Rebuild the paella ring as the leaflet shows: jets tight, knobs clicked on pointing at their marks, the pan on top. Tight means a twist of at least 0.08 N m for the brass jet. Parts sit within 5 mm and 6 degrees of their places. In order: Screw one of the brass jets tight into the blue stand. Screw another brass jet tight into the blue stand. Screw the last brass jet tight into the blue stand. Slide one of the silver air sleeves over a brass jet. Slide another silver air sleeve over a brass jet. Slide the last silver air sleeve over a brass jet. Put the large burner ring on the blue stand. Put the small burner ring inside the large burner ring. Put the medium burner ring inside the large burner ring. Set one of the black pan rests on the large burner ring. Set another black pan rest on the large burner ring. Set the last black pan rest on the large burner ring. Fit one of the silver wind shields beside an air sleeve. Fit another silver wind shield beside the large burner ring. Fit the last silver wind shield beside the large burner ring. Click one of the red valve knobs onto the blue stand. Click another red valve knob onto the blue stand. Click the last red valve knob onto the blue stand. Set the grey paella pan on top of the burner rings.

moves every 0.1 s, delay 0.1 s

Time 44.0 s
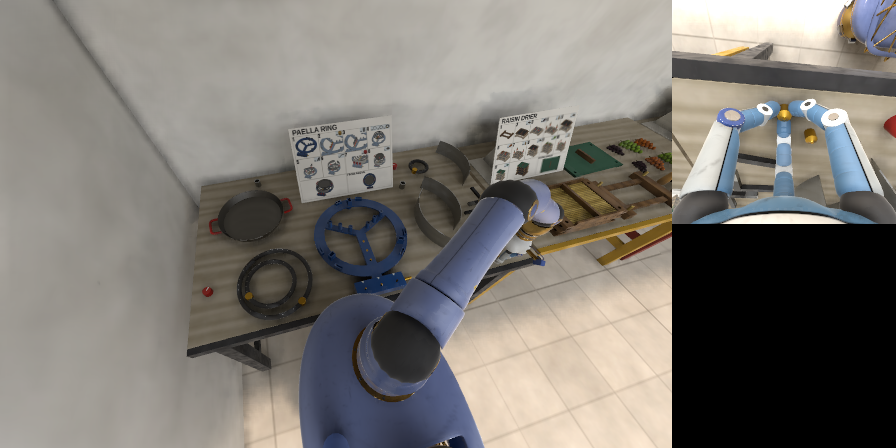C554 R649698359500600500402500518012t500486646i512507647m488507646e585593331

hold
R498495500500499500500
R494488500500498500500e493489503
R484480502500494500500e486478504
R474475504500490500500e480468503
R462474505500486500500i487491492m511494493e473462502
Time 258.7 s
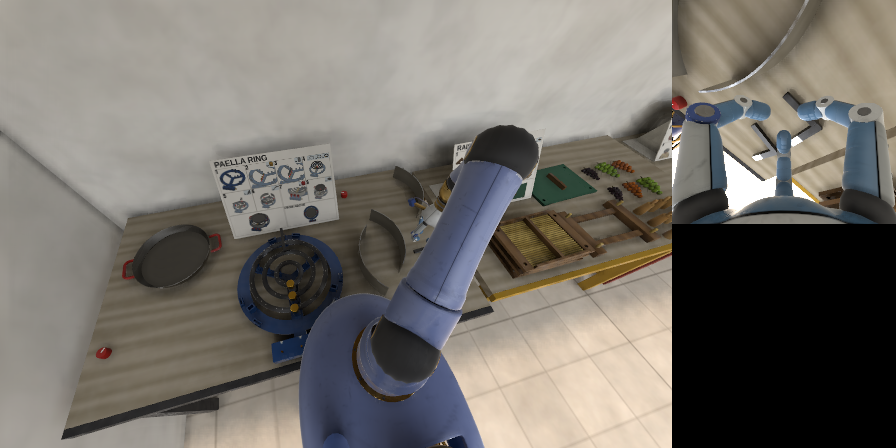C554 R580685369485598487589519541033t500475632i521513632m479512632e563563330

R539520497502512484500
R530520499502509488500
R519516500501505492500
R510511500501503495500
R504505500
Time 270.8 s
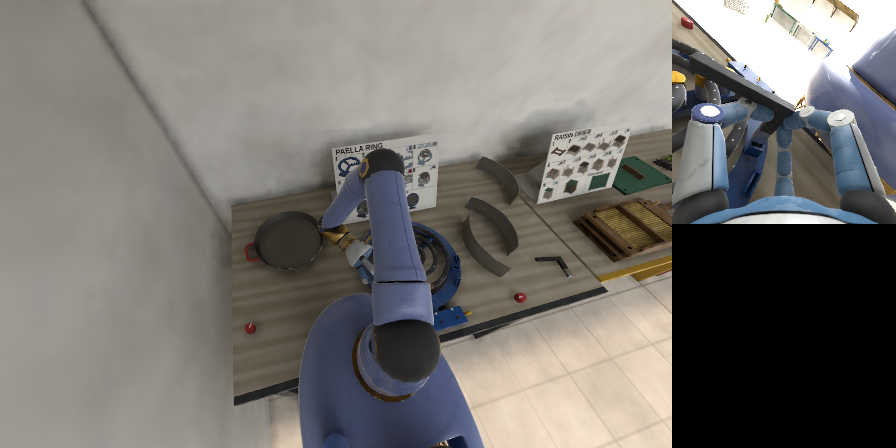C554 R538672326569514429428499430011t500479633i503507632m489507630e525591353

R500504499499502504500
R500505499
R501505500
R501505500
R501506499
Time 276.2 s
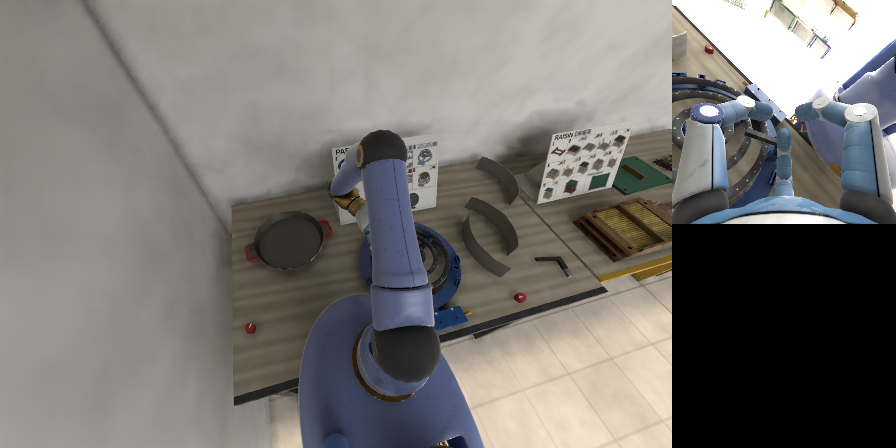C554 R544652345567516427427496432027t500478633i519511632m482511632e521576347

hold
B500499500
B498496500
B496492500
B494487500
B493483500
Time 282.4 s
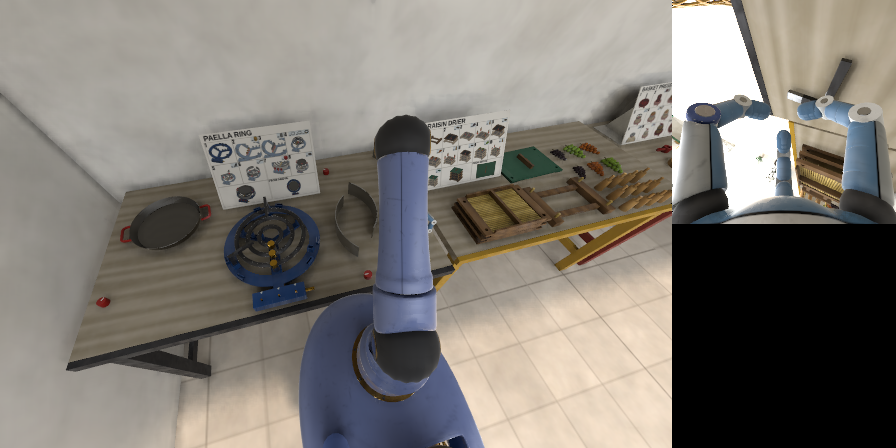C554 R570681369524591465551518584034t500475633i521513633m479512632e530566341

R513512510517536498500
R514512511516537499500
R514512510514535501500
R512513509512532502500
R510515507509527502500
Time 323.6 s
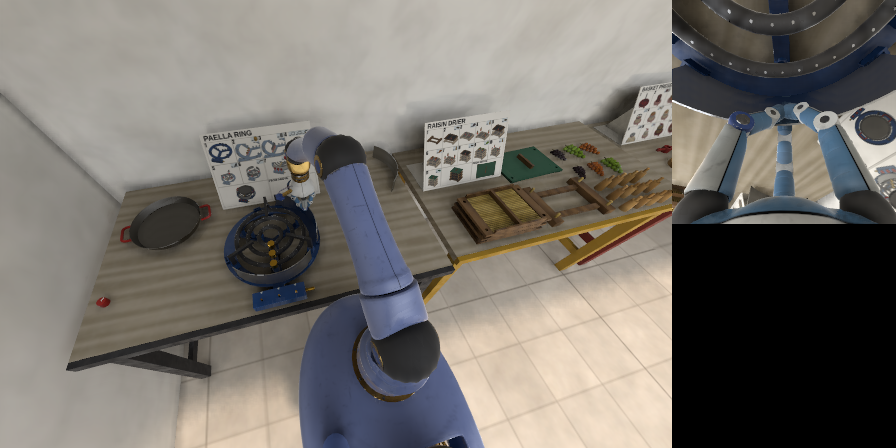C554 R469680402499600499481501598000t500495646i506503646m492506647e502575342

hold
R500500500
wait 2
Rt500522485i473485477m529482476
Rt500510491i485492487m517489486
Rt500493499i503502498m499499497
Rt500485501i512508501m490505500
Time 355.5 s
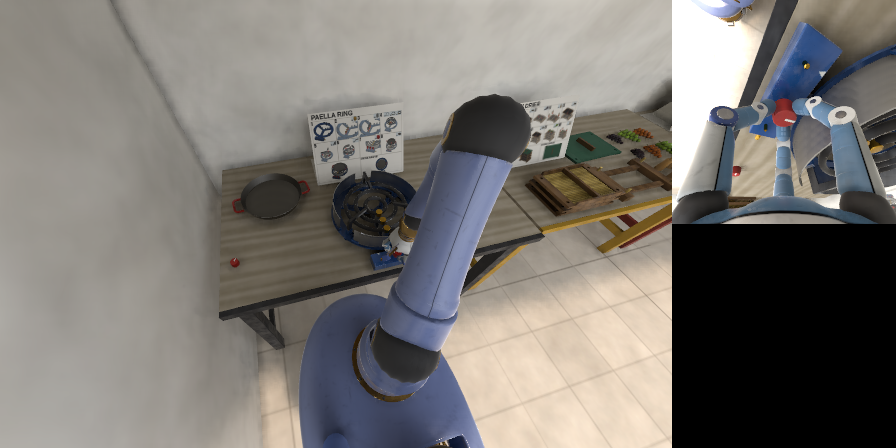C554 R552686356502598517478483596023t500481646i517510646m482510647e546547320

R501506500
R500505500t499515493i485491492
R500505500t499512494i488493494m518489490
R500506500t499510495i491495496m515491492
R500504500t499511495m516490491
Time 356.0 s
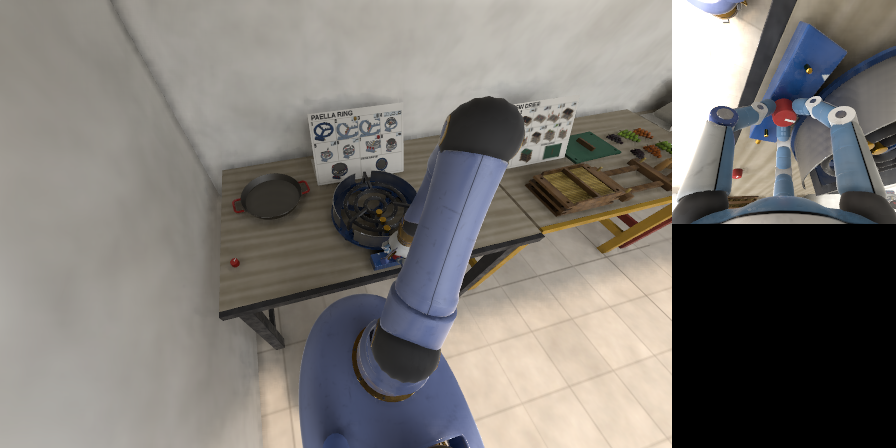C554 R552689356502598519479482596023t500481646i517509646m482510647e547549322

R500502500t499511495i489495495
Rt499513495i487493494m518488490
Rt499514494i485492493m520487489
Rt499515493i484492492m520487488
R500500500t499515493
Rt499515493
hold
hold
R500500500
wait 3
Rt499510496i489494495m514491493
R500501501t500503499i497498499m504497498
R500502501t500499500i501500500m499500500
Rt500499500i501501500m499501500
R500502501t500498500i502501500m499501500
Rt500498500i502501500m498501500
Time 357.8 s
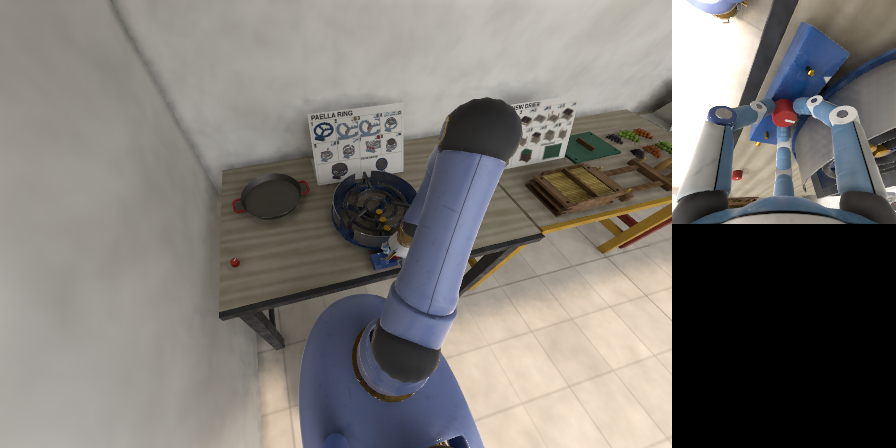C554 R552690356502598519479482596027t500479646i519510646m481511647e547550323

Rt500496500i504503500m496502500
Rt500495500
hold
Rt500498500
hold
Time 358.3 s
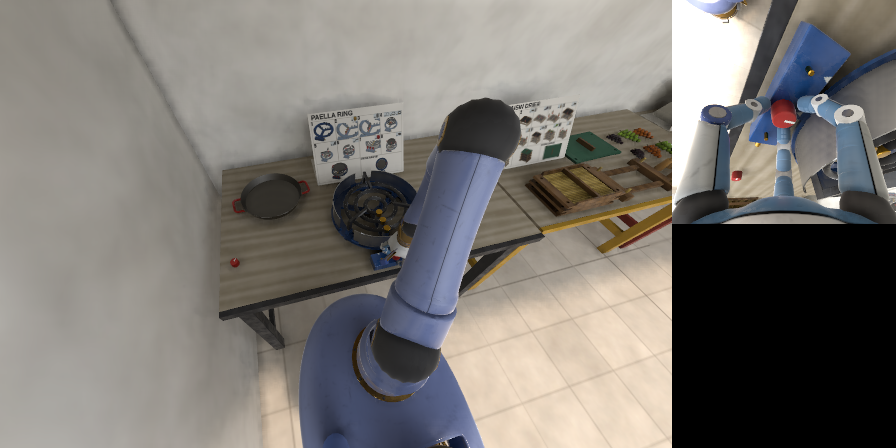C554 R552690356502598519479482596037t500473646i523513646m477513647e547550324

hold
R501495500500499500500
R504488501500497500500
R513481504499492500500
R524477508498485500500t500497500i502502500m498502499
R539477513497477500500
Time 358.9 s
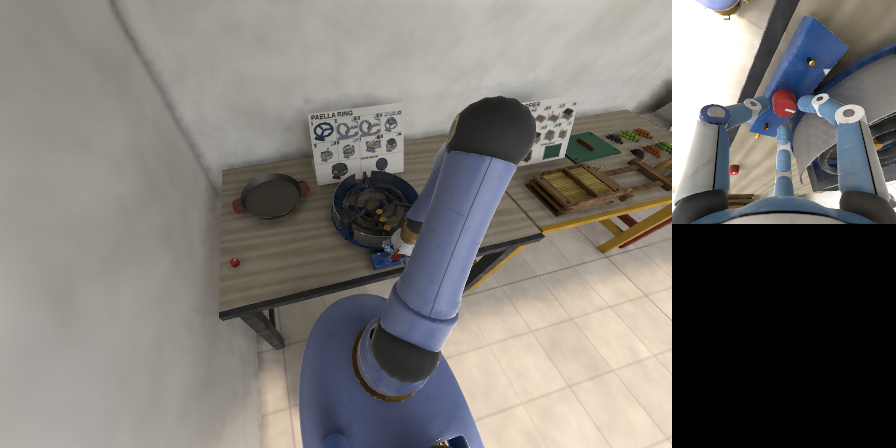C554 R555685357501598519473482595038t500473646i523513646m476513647e550547319

R550479516496472500500
R555485518496469499500m499501500
R554491519497468499500
R554496519497467498500
R555500518497467497500
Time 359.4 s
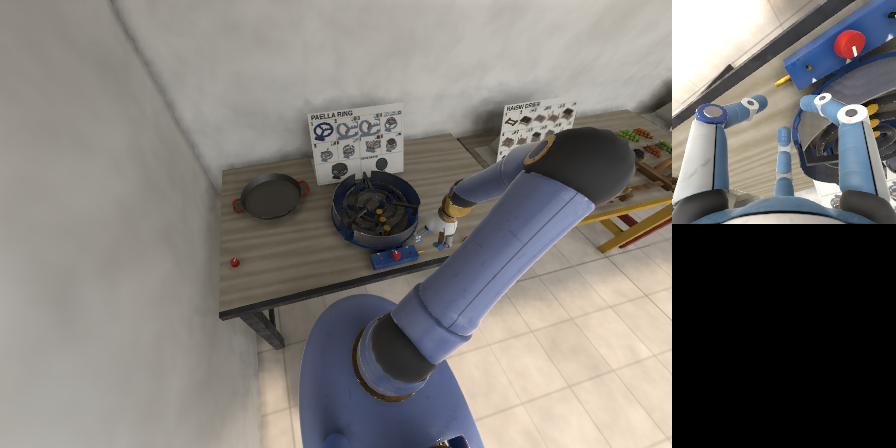C554 R581675365494599510428489569043t500470646i525515646m475515646e573551307

R555507518497468497500
R554513518498468497500
R550519517498470496500
R544523516499473495500
R535526513500478496500
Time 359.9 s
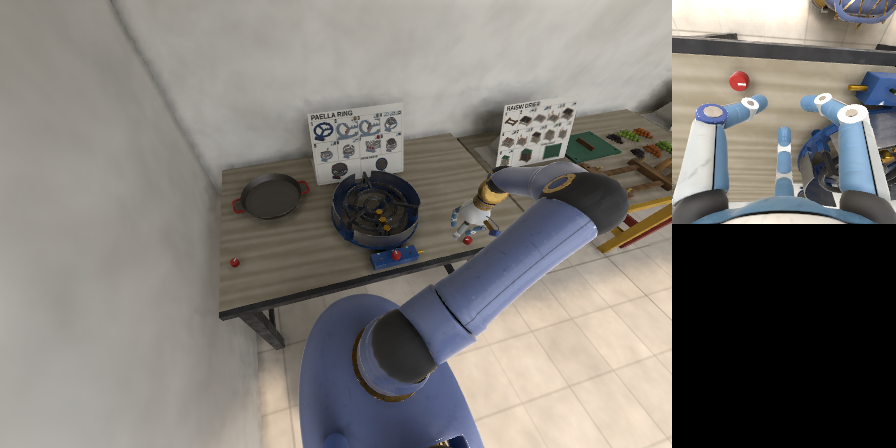C554 R612680374495600501401495515043t500470646i525515646m475515646e590572311

R526526510500483497500
R517520506500489497500
R508513504501494498500
R502506502
hold
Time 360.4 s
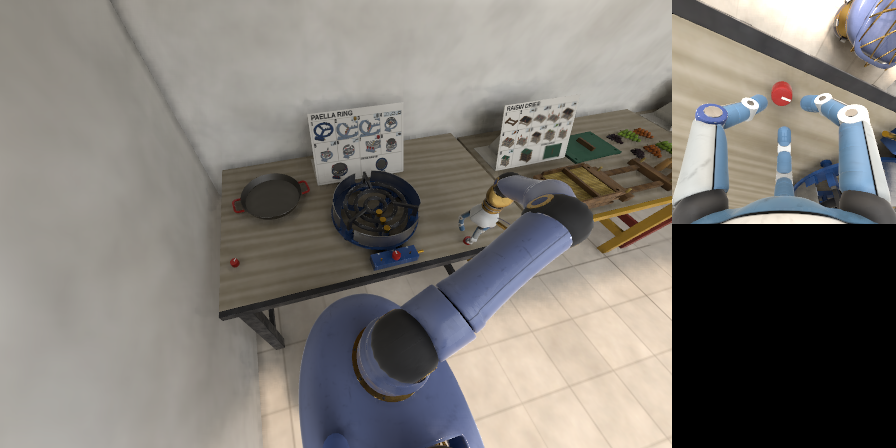C554 R625691379499600500401499487043t500470646i525515646m475515646e596587316

R500500501500500499500
hold
hold
R501503498500497500500
R503506496500495500500
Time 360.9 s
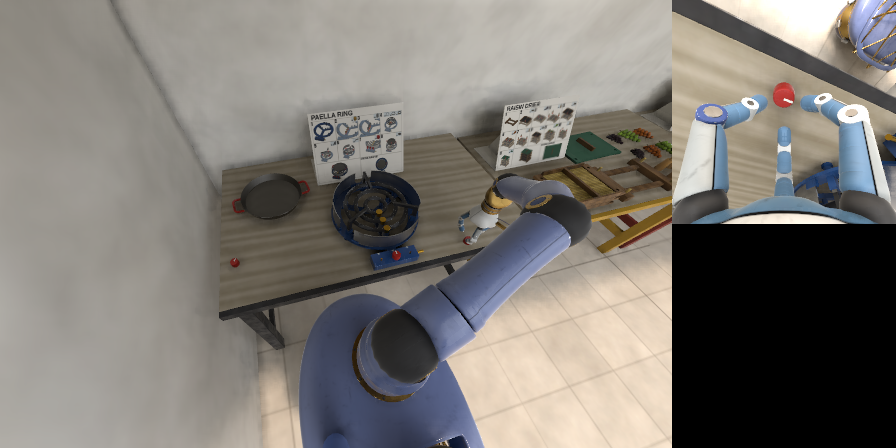C554 R626691379500600500401500487043t500470646i525515646m475515646e596587316

R504511495500495500500
R503514496500496499500
R502513498
R500510499500499500500
hold
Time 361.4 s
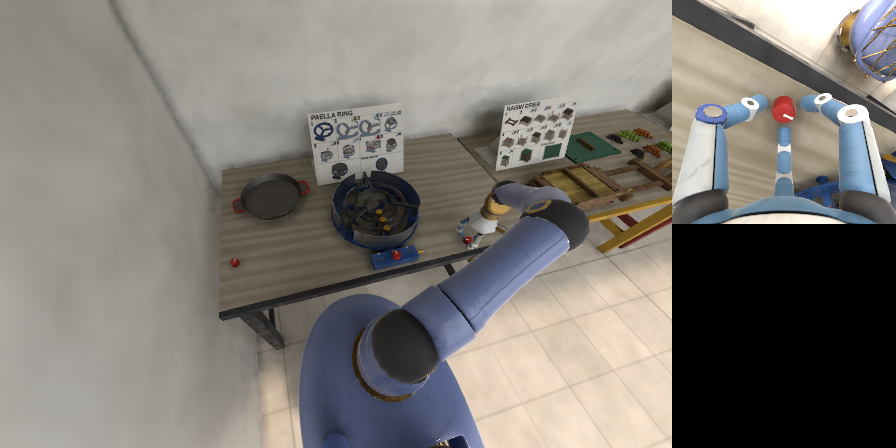C554 R627697377500600500402500479043t500470646i525515646m475515646e597591316

R500501500
Rt500502500i499499500m501499500
Rt500504500i497498500m503498500
Rt500504500
Rt500504500i497498500m503498500
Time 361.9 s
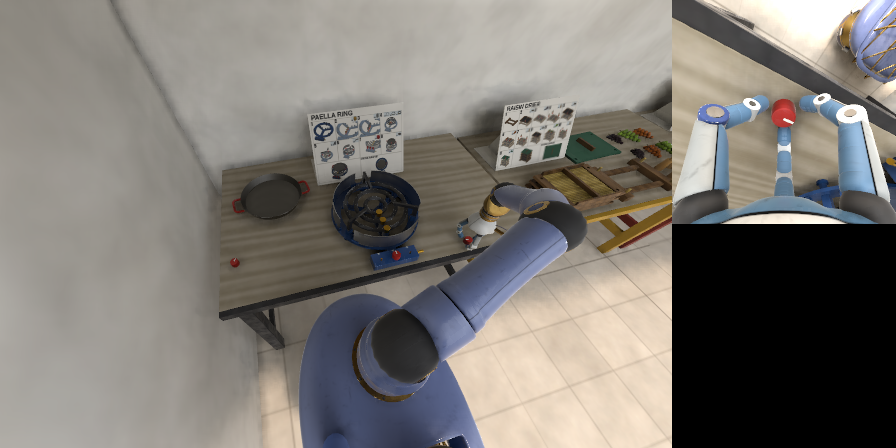C554 R627698377500600500402500479039t500473646i524514646m476514646e597591316

Rt500504500i497498500m503498500
Rt500504500i497498500m503498500
Rt500504500i497498500m503498500
Rt500504500i497498500m503498500
Rt500504500i497498500m503498500
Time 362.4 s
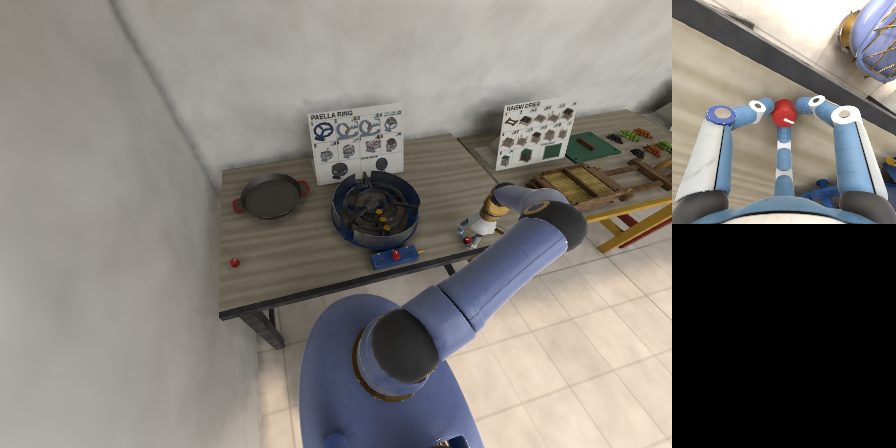C554 R627698377500600500402500479027t500479647i519511646m481511647e597591316

Rt500499500i497498500m499500500
Rt500503498i496498498m504497498
Rt500509496i489494495m512493495
Rt500514494i485491492m517491491
Rt500510496i489493494m513493494
Rt500510496m513492494
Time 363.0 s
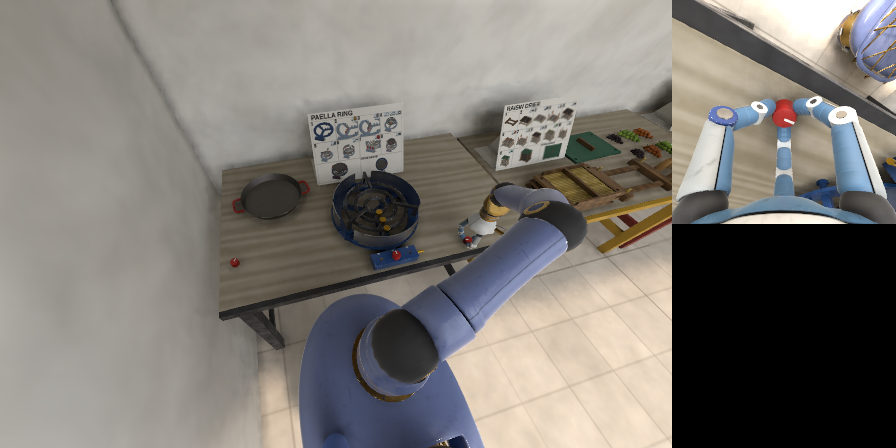C554 R627698377500600500402500479024t500481646i517510646m482511646e597591316

Ri488493494
hold
Rt500511495i487493493m514491493
hold
R500499500i486493493m514491492
R498495499500501500500t500512495m515491492
R494490497500503500500i486492493
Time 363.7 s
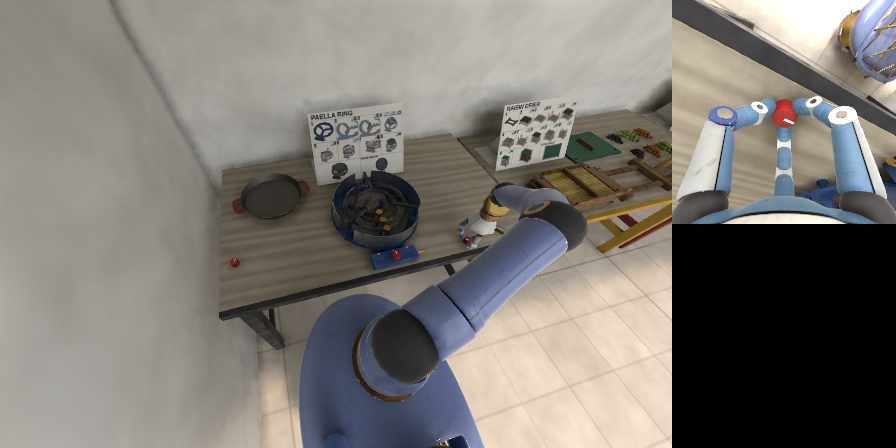C554 R627698377500600500402500479024t500481646i517510646m482510646e597591316

R484484492500508500500m516491492
R473480485500514500500t500513494i485492492m516490491
R461480478500520500500i484491492m517489491
R452483474499525501500t500514493i483491491m517489490
R447484473499527501500
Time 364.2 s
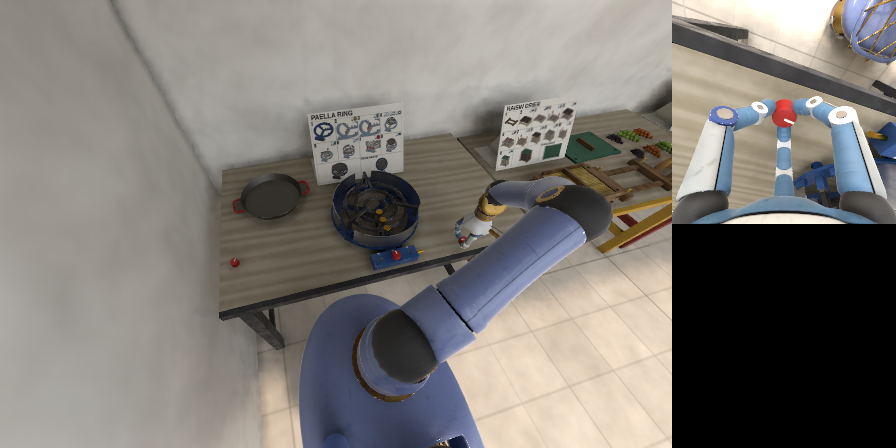C554 R615690371501600501400501500024t500481646i517510646m482510646e592575312

R446483473500528501500i484491491
R446484474500528501500
R446486475499528501500
R445489479499528501500
R445491484499528501500
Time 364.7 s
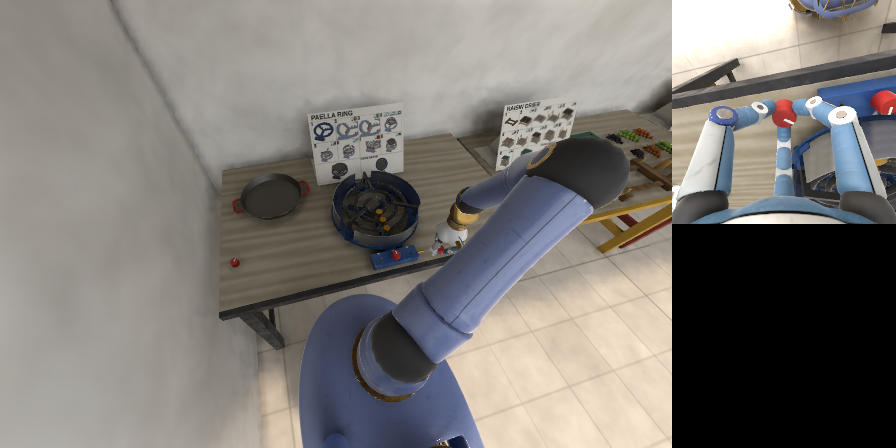C554 R586681356501600501414500550023t500481646i517510645m482510646e573553310

R444495490499529501500
R443500494499528501500
R446504498500526501500
R450508501500524501500
R460511503500519501500
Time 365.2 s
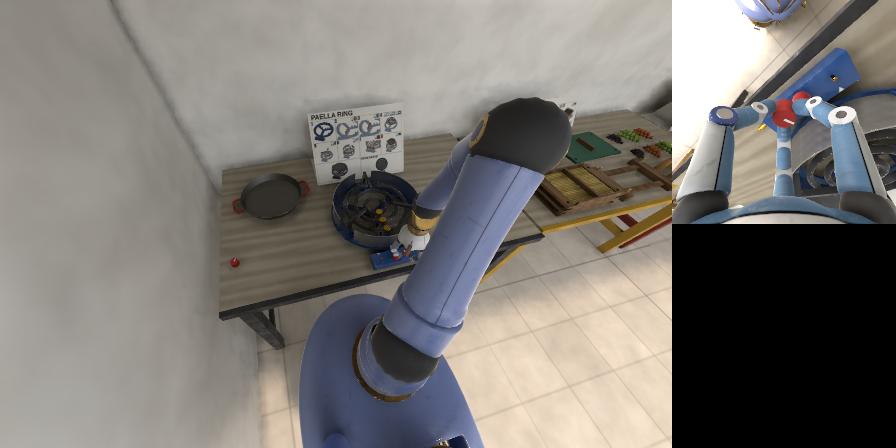C554 R555680351501600501451500587023t500481646i517510645m482510646e551545314

R470513504500514501500
R480511503500510501500
R488507502500505501500
R494504501500502500500
hold
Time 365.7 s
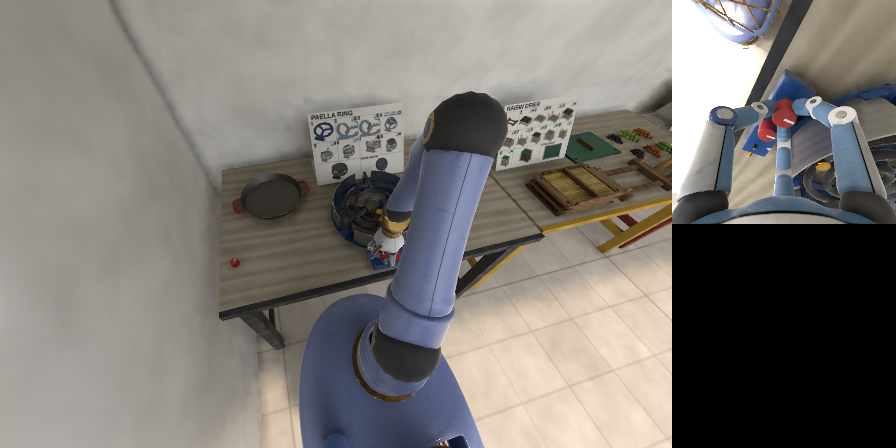C554 R540686352500600500475500597023t500481646i517510645m482510646e541547322

hold
hold
hold
R500499500500501501500
R500501500
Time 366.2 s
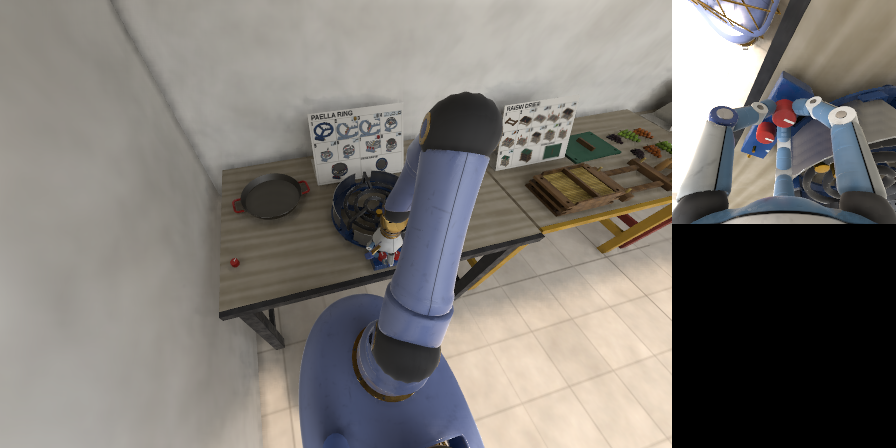C554 R539686353500600500475500597023t500481646i517510645m482510646e540548323

R500503500
R500505500
R500506500
R500506500
R500505500
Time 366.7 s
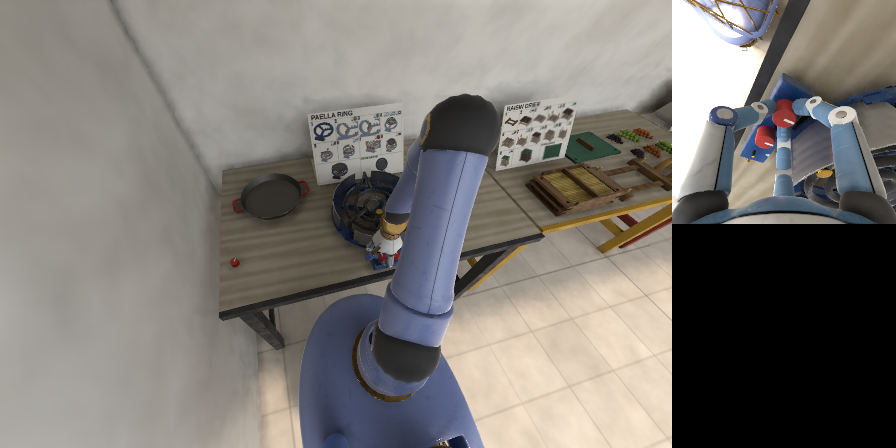C554 R539688353499600500476500597023t500481646i517510645m482510646e541549324

R500505500t500513494i483492492m518489490
hold
hold
R500500500
hold
hold
hold
R500500500
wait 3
Ri484493491m517490490
Rt500506497i492496496m508495496
R500501500t500499500i500500501m500500501
Ri501500500m499500500
Rt500499500i501501500m499501500
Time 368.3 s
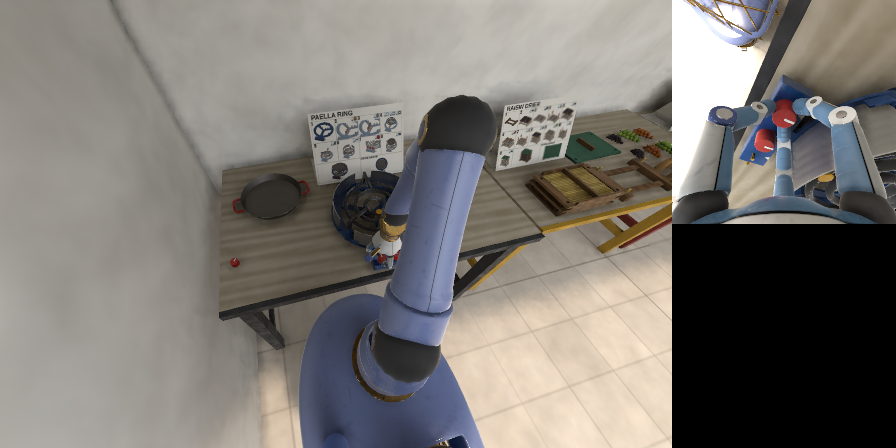C554 R539689352500600501476499597026t500480646i518510646m481511646e541550326

Rt500498500i502501500m499501500
Rt500497500i503502500m498501500
Rt500496500m497502500
Rm498501500
Rt500498500i502501500
Rt500498500
hold
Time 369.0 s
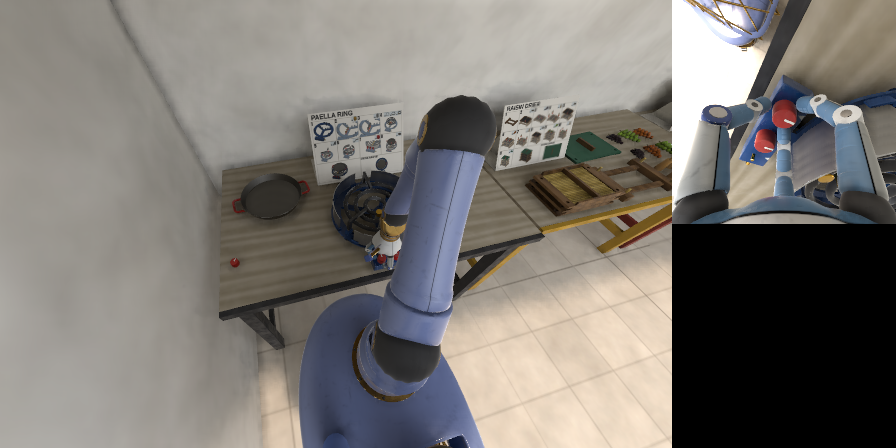C554 R539690352500600500476499597036t500474646i523513646m478513646e541550326

Rm499501500
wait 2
R498495500
R495489500500499499500
R486481499500495499500
R475475499500490500500t500497500i503502500m497501500
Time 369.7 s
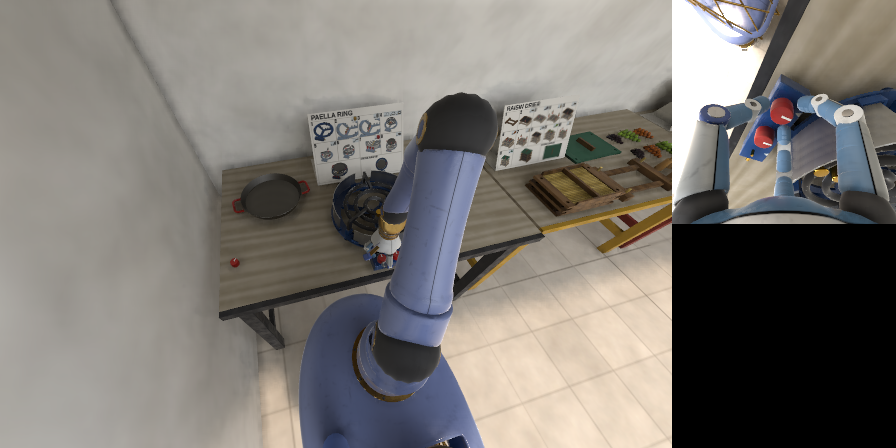C554 R537686352500600501474500597037t500473646i523513646m477514646e539548324

R461475499500486501500
R449478501499482501500m498501500
R444482501499480500500
R443487501500480500500
R441491500500479501500
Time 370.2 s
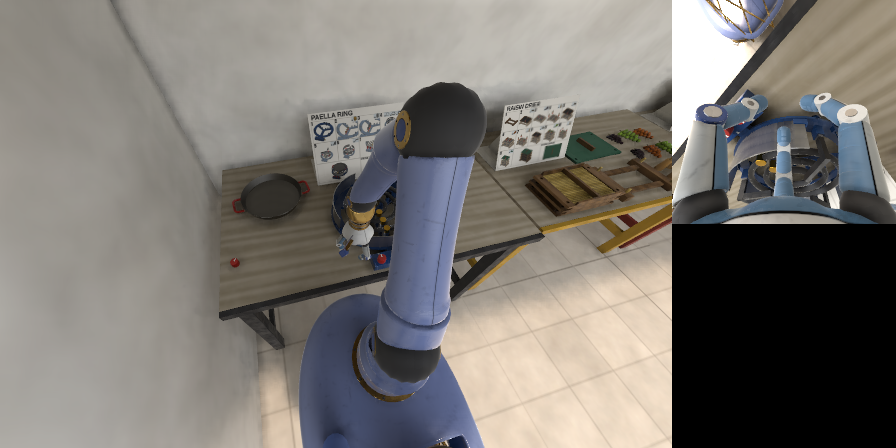C554 R512674352500600501446500584043t500470646i526515646m474515646e529541315

R439495500500479501500
R439499501500480501500
R440502502500480501500
R440506502500480501500
R440509502500480501500
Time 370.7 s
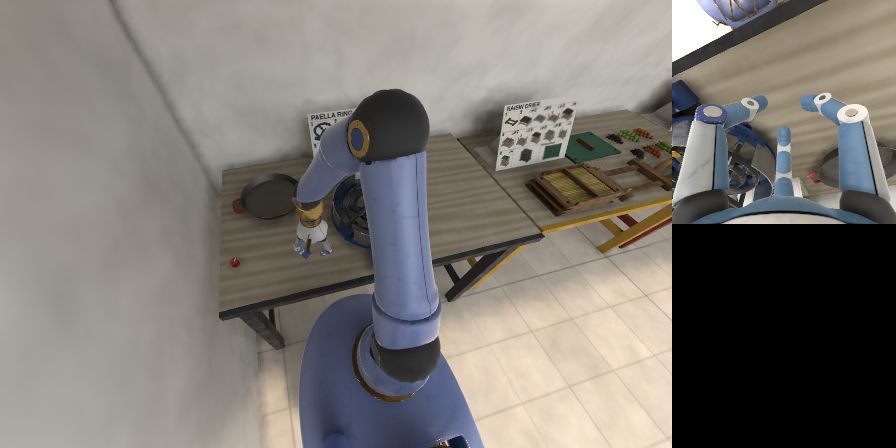C554 R479673353500600500417500556043t500470646i526515646m474515646e515545318

R440510502500479501500
R439511502500479501500
R437511500501480501500
R438510499501480501500
R438509499501480501500
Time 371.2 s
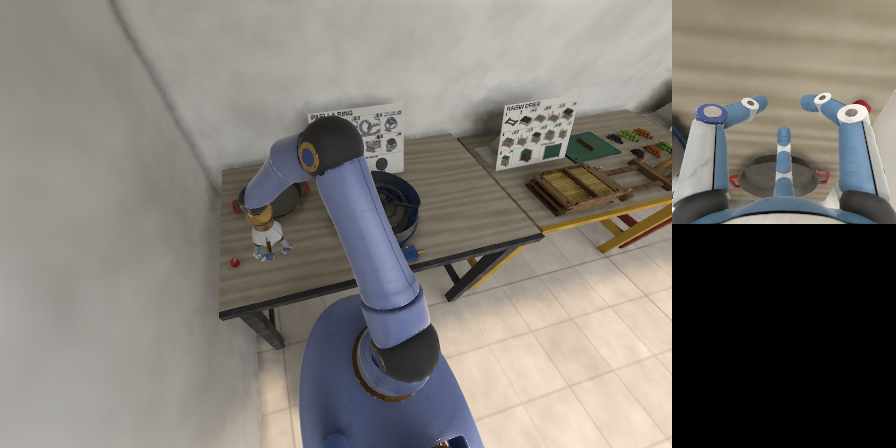C554 R445679353500600500402500520043t500470646i526515646m474515646e498557326

R439510500500480501500
R444511500500481501500
R451513500501484501500
R462515501501487501500
R472517501501490501500
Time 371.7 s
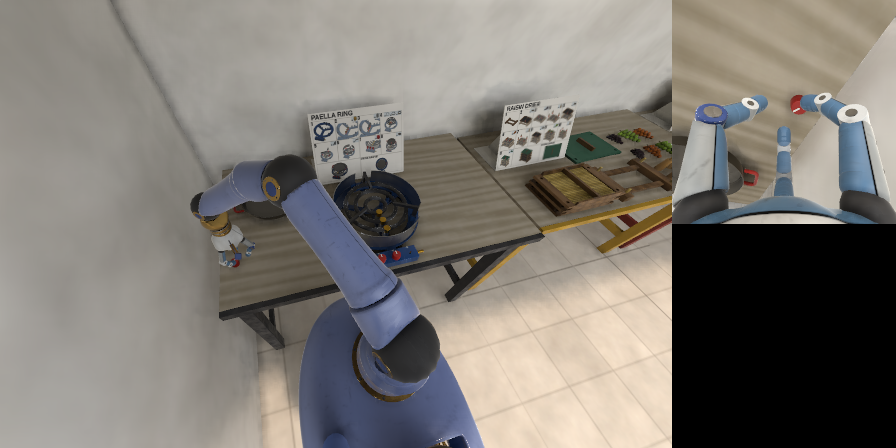C554 R415685352500600499401500485043t500470646i526515646m474515646e480577329

R482514501501494501500
R491510501501497501500
R497505501
hold
hold
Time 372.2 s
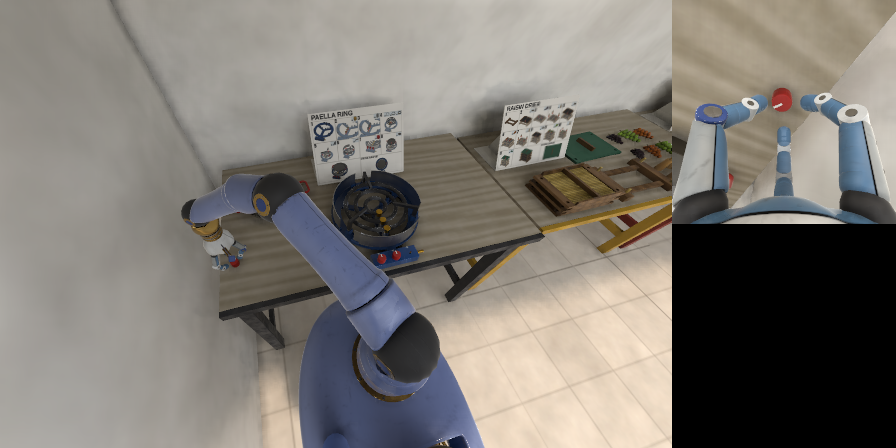C554 R408691353500600499403499477043t500470646i526515646m474515646e473587329

R502503501
R503507501
R502513501
R501517501
R500514501
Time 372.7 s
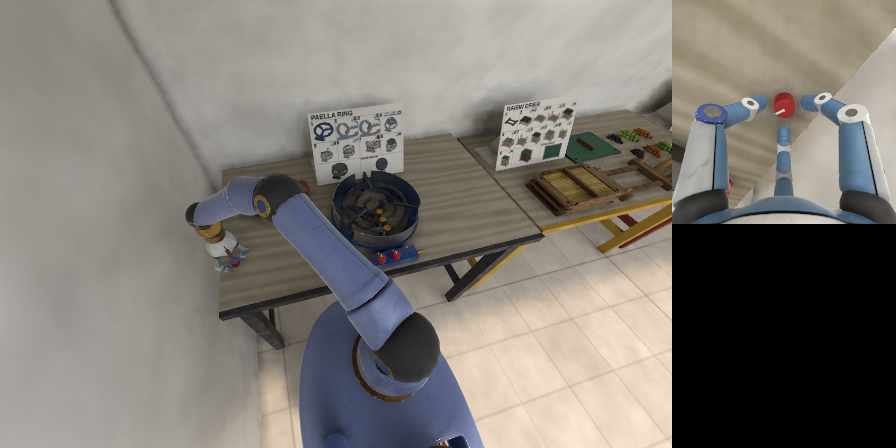C554 R409695353500600500403499477043t500470646i526515646m474515646e473588330

R500508500
R500504500
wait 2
Rt500502500i498499500m502499500
Rt500504500i496498500m504498500
R500500500500499500500
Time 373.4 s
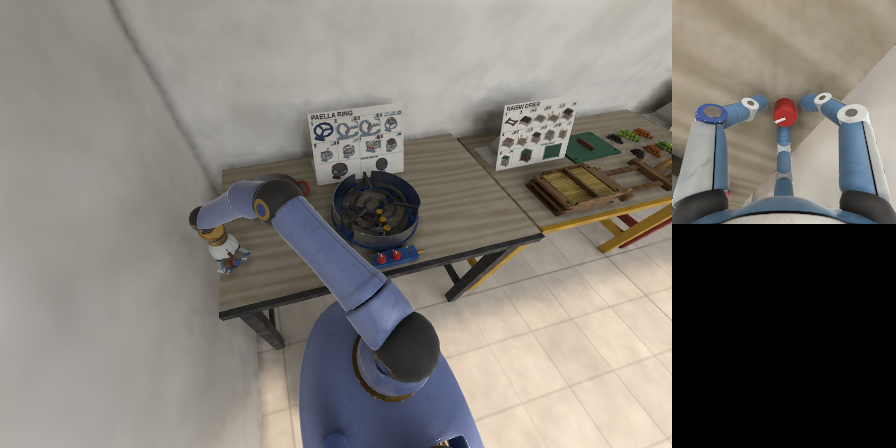C554 R409698353499600500403499477043t500471646i526515646m474515646e472591330

Rt500504500i496498500m504498500
Rt500504500i496498500m504498500
Ri496498500m504498500
Rt500504500i496498500m504497500
Rt500504500i496498500m504497500
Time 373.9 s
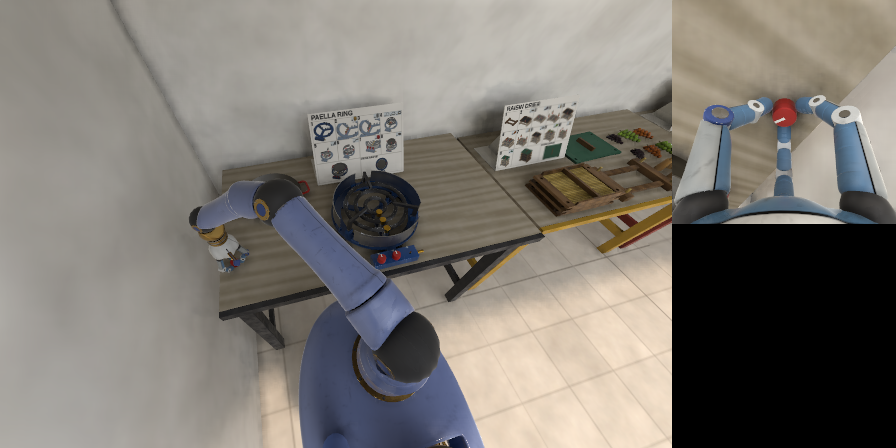C554 R409698353499600500403499476028t500478646i519511646m481511647e472591330

Rt500501500i501500500m500499500
Rt500504498i493496497m507496497
Rt500510495i486492492m514492492
Rt500514493i481489489m520489488
Ri482490490m519490489
R501498500t500513494i483490491m518490490
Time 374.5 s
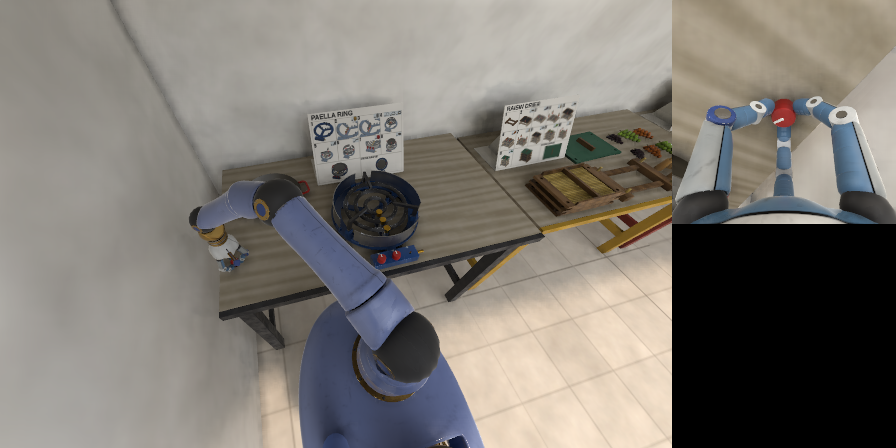C554 R409698353499600500403499476024t500480645i517510645m483510646e472591330

R503494500e506495503
R507489500
R520483501500498500500
R534479501500497500500
R549480502500496500500
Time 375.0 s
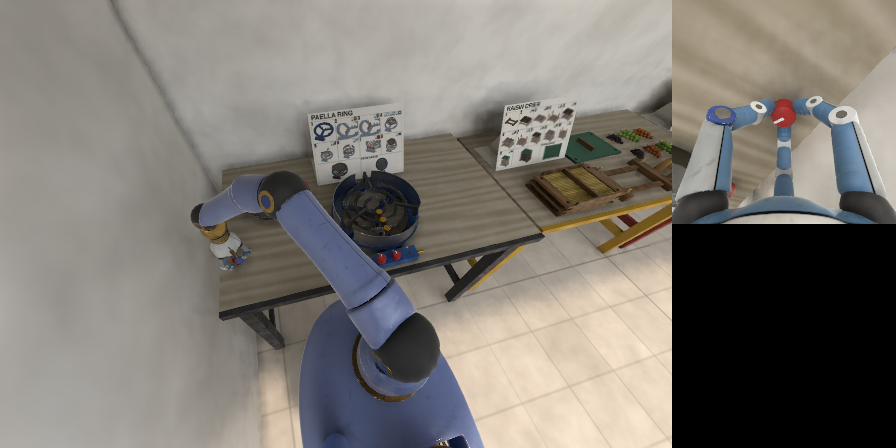C554 R415693354499600500403499474024t500480645i518510645m483510646e480581332

R559484503499494500500
R564485504499493499500
R566486504499494499500
R567485504499494499500
R565484503499493499500
